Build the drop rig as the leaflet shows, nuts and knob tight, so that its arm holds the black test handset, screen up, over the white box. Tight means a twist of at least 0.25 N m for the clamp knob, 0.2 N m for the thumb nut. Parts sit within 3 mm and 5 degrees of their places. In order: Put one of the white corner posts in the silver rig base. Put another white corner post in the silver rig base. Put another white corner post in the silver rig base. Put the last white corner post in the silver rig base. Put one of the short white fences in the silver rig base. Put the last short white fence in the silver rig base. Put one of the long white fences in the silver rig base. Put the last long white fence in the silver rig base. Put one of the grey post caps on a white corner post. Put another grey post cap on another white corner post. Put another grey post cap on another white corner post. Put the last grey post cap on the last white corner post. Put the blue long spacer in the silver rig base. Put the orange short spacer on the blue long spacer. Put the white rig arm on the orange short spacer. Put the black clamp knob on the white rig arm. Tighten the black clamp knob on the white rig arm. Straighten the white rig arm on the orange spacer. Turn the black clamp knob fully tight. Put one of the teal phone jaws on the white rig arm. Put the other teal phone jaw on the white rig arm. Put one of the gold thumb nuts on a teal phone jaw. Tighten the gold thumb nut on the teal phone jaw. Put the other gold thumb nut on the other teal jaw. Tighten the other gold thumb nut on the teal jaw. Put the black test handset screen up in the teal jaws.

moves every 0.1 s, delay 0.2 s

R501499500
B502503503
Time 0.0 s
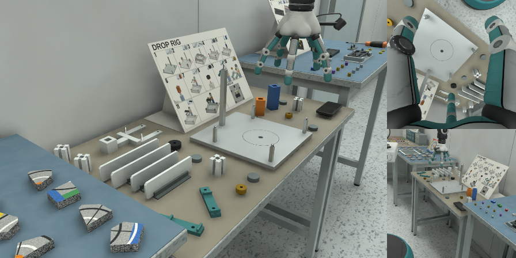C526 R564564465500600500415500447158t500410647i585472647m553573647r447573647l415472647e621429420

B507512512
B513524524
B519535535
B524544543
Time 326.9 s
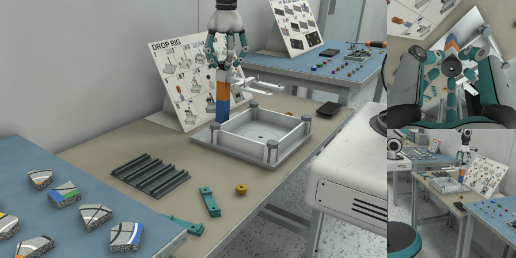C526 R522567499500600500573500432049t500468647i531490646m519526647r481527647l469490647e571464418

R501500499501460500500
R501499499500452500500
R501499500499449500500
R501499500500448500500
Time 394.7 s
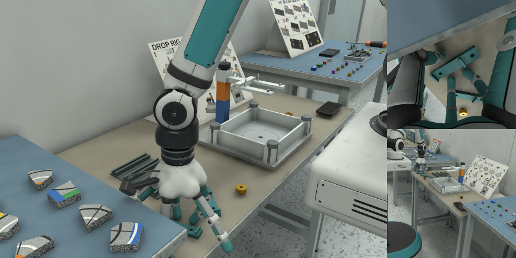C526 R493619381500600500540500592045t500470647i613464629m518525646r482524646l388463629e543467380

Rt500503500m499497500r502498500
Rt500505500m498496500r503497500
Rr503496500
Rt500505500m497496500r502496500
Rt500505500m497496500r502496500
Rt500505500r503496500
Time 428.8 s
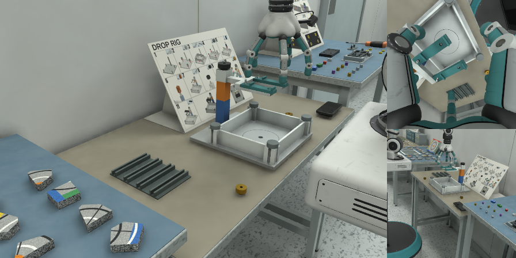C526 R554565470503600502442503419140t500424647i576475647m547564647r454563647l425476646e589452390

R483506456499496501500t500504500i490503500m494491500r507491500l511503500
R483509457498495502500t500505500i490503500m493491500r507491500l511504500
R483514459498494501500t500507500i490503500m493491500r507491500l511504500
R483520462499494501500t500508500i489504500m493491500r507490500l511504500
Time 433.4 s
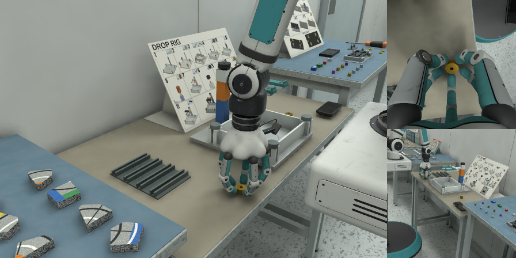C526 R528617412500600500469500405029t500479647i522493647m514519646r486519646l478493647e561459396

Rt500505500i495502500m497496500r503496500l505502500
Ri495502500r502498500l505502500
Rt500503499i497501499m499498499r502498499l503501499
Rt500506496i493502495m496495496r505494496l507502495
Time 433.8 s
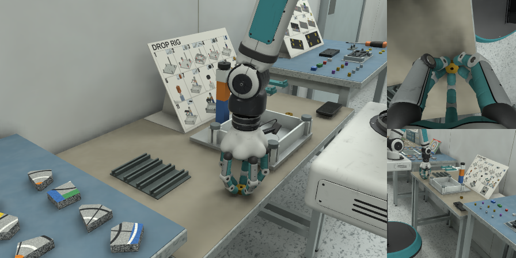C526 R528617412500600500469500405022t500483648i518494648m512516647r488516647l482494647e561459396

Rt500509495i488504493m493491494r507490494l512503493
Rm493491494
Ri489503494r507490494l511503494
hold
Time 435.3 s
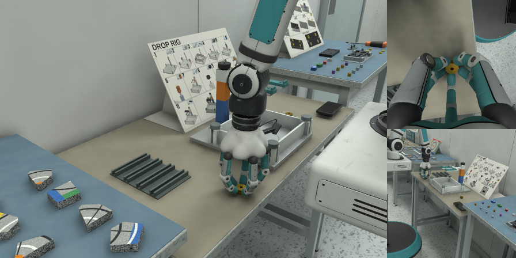C526 R528617412500600500469500405024t500483647i518494647m512517647r487517647l481494647e561459396

Ri505499500m503503500r498503500
Ri502499500m501501500r500501500l499499500
R501500500m500499500r501499500
R500501500m499499500
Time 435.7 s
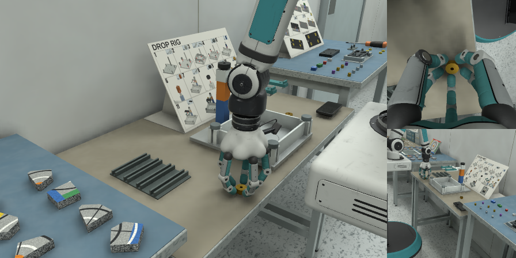C526 R528617412500600500469500405035t500476647i524492647m515521647r484521647l477493647e561459396

R500501499m499499500
hold
hold
hold
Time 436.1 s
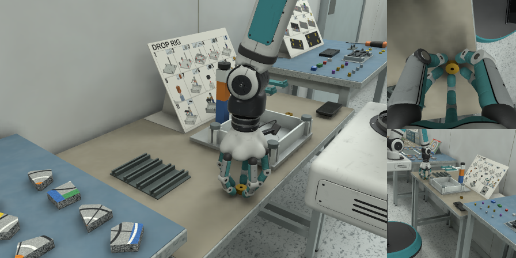C526 R528617412500600500469500405034t500476647i524492647m515520647r485520647l477492647e560460396

Rt500504500i496501500m498497500r503496500l504501500
Rt500505500i495502500m497496500r504495500l505502500
Rt500505500i495502500m497496500l505502500
Rt500505500i495502500m497496500r504495500l506502500
Rt500505500i495502500m497496500r504495500l506502500
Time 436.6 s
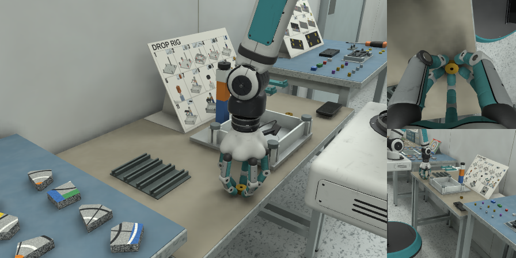C526 R528617412500600500469500405026t500479647i520493647m513518647r488517647l480493647e560460396

Rt500501500i499500499m497495500r501499499l502500499
Rt500503498i494502497m497496497r504495496l505502497
Rt500506496i490504494m494492494r507491493l510503494
Rt500510494i486505492m493490492r509488492l514505492
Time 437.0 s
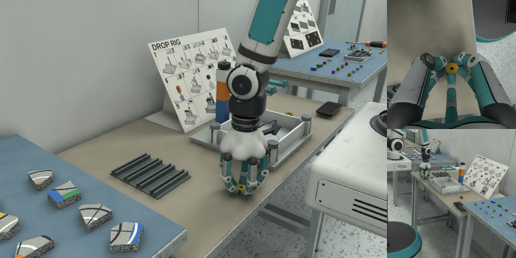C526 R528617412500600500469500405022t500481648i519494648m511515648r489515648l482494648e560459396

Rt500509495l513504493
hold
hold
R501498501i488505494
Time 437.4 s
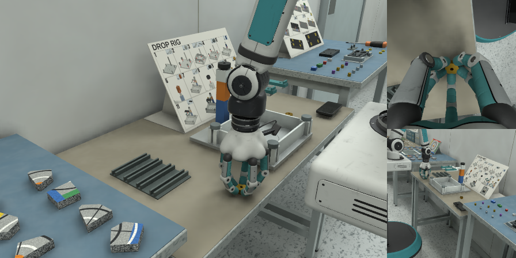C526 R528617412500600500469500405020t500483646i518494646m511515646r489514647l483495647e560460396

R501496501
R501493502
R502488503500499500500
R502480507500498500500
R502472513500497500500
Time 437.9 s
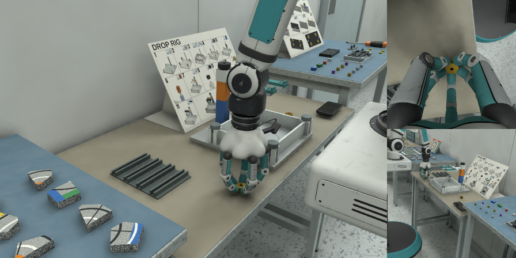C526 R527616413500600500469500405020t500483646i518494647m511515646r489514647l483495647e561459395

R502467517500496500500
R502465519500495500500
R503463521500494500500
R503463523500494500500
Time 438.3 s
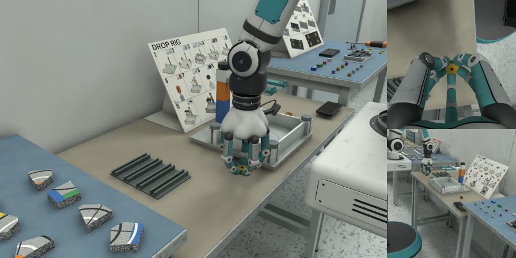C526 R528605417500600500473500404020t500483646i518494647m511515646r489514647l483495647e572454391

R503463528500494500500
R503465532501493499500
R503466534501493499500m493491494r509490493l513502493
R502468535500494500500
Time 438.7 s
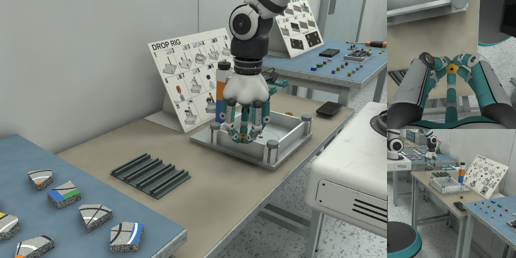C526 R529589428499600500482500402020t500483646i518494647m511515646r489514647l483495647e584452386

R502470535500494500500
R503472534500493500500
R504474536500493500500
R504478539500493499500
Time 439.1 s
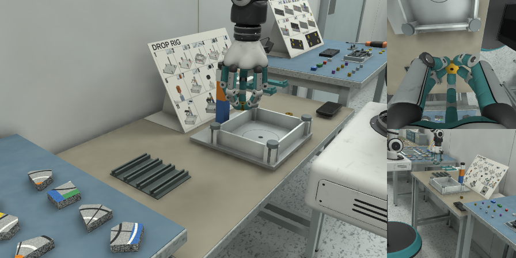C526 R529575443499600500491500400020t500483646i518494647m511515646r489514647l484495647e587451385

R507484541501493499500
R509488542501493500500
R510492539500493500500
R510495535500494500500
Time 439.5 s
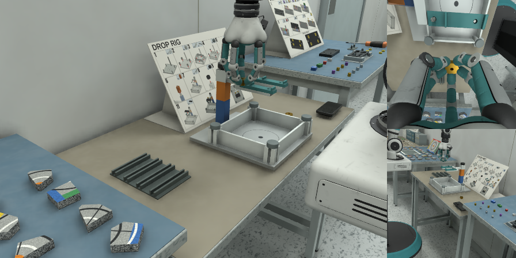C526 R532565461500600500504500400020t500483646i518494647m511515646r489514647l484495647e585452392

R507500526501496500500
R505503516501498500500
R504505508
R504505503
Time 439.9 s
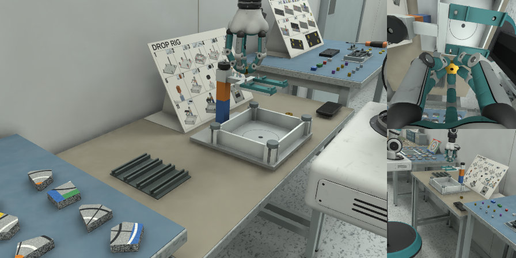C526 R535564474500600500511500401020t500483646i518494647m511515646r489514647l484495647e582454398

R504504501
R503502501
hold
hold
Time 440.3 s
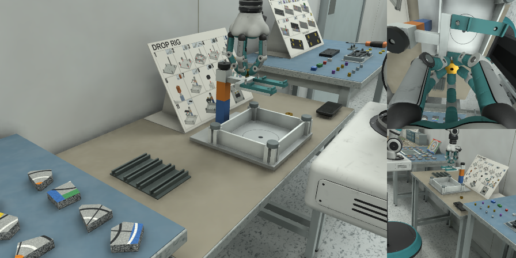C526 R536566477500600500512500401020t500483646i518494647m511515646r489514647l484495647e582454400

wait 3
R501499499
hold
hold
R500500499
R500501499
R500502499i487504493
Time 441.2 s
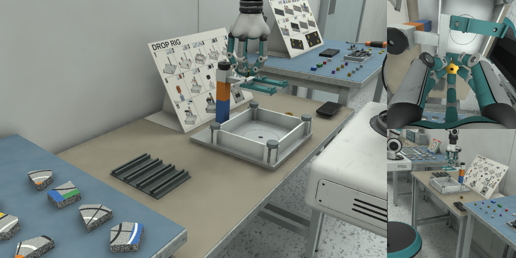C526 R536566477500600500512500401020t500483646i518494647m511515646r489514647l484495647e582454400

R500502500
R500502500
R500501500
hold
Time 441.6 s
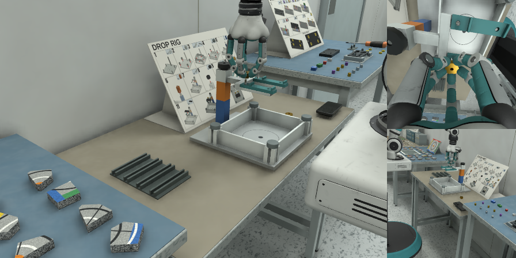C526 R536568477500600500512500401020t500483646i518494647m511515646r489514647l484495647e581455401

hold
R501500499
R502500500
R502501500
R501501500
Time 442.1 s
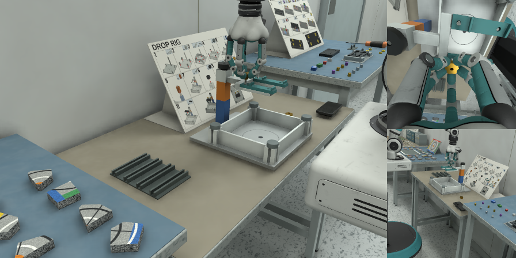C526 R536568477500600500512500401020t500483646i518494647m511515646r489514647l484495647e581455401

R501502499
hold
R502502499
R501502499
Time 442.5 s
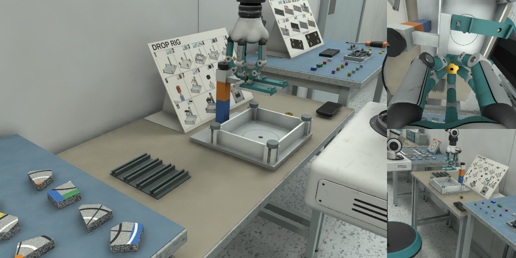C526 R536569477500600500512500401020t500483646i518494647m511515646r489514647l484495647e581455401

R501503499
R501503499
hold
R500501499
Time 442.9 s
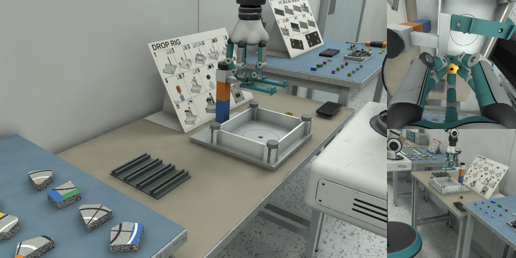C526 R536570477500600500512500401020t500483646i518494647m511515646r490514647l484495647e581455402

hold
Rt500508496i487506493r509491494
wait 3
R501500500500501500500
R501500500500509500500
R501500500500520500500
R500500500500533500500
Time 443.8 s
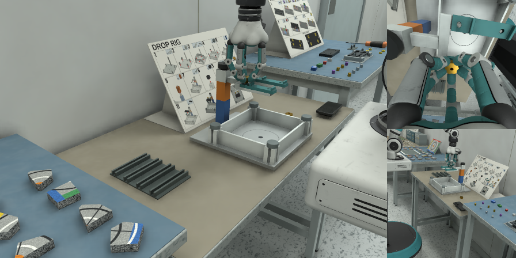C526 R536571477500600500511500401020t500482646i518494647m511515646r490514647l484495647e580455402

R500500500500542500500
R500500500500546501500
R500500499500547501500
R500500499500547500500
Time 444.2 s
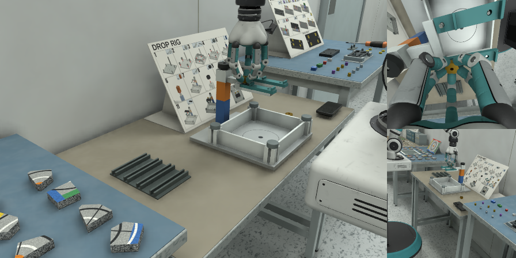C526 R536571477500600500467500405020t500482646i518494647m511514646r490514647l484495646e580455402

R500500499500547500500
R500500499500547500500
R500500499500547500500
R500500500500547500500m492492495r508491494l513501494
